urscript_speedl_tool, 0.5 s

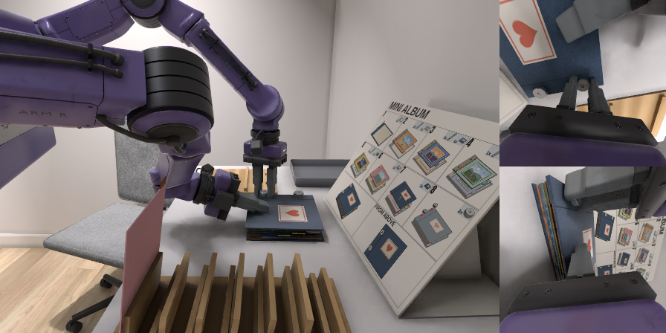R 27 305 676, 92 37 16, 36 -93 6, 0. L 36 301 763, 0 100 1, -90 0 43, 24. Base. Camera 348, 0 30 95, 100 0 0

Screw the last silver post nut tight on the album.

speedl(in_tool([0.000, 0.000, 0.000, 0.00, 0.00, 0.00]), a=5) # right
rq_move(255) # right
speedl(in_tool([0.001, -0.002, -0.001, 0.00, 0.01, 1.93]), a=5) # left
rq_move(203) # left
set_base([0.000, 0.000, 0.000])
